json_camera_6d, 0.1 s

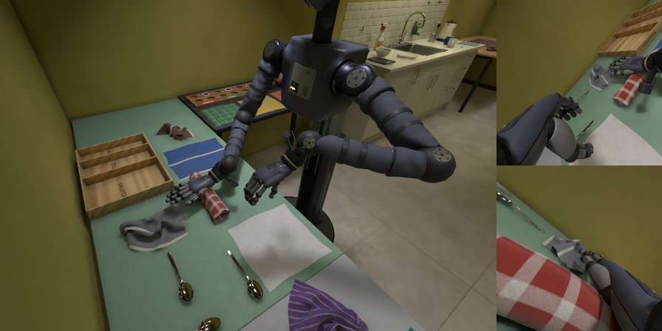R -228 162 988, -40 85 34, -74 -8 -67, 30, tips 55 104 74, 27 145 95, 5 154 102, -18 145 97, -40 123 85. L 40 96 767, -16 84 53, 94 -4 34, 60, tips 15 -10 124, 21 -84 126, 4 -84 125, -12 -84 121, -27 -87 109. Base. Camera 732, 2 -79 -61
{"right": {"position": [-0.228, 0.162, 0.988], "rotation": [0.543, 0.522, -0.657, -0.738, -0.075, -0.670], "gripper": 0.030, "thumb": [0.055, 0.104, 0.074], "index": [0.027, 0.145, 0.095], "middle": [0.005, 0.154, 0.102], "ring": [-0.018, 0.145, 0.097], "little": [-0.040, 0.123, 0.085]}, "left": {"position": [0.040, 0.096, 0.767], "rotation": [-0.306, -0.549, 0.778, 0.938, -0.036, 0.344], "gripper": 0.060, "thumb": [0.015, -0.010, 0.124], "index": [0.021, -0.084, 0.126], "middle": [0.004, -0.084, 0.125], "ring": [-0.012, -0.084, 0.121], "little": [-0.027, -0.087, 0.109]}, "base": [0.000, 0.000, 0.000]}

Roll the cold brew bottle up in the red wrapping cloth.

{"right": {"position": [-0.241, 0.169, 0.984], "rotation": [0.542, 0.526, -0.655, -0.734, -0.083, -0.674], "gripper": 0.030, "thumb": [0.056, 0.104, 0.074], "index": [0.027, 0.145, 0.096], "middle": [0.004, 0.153, 0.102], "ring": [-0.018, 0.145, 0.097], "little": [-0.040, 0.123, 0.084]}, "left": {"position": [0.039, 0.096, 0.767], "rotation": [-0.306, -0.549, 0.778, 0.938, -0.037, 0.344], "gripper": 0.060, "thumb": [0.015, -0.009, 0.124], "index": [0.021, -0.084, 0.126], "middle": [0.004, -0.085, 0.125], "ring": [-0.012, -0.084, 0.121], "little": [-0.028, -0.087, 0.109]}, "base": [0.000, 0.000, 0.001]}
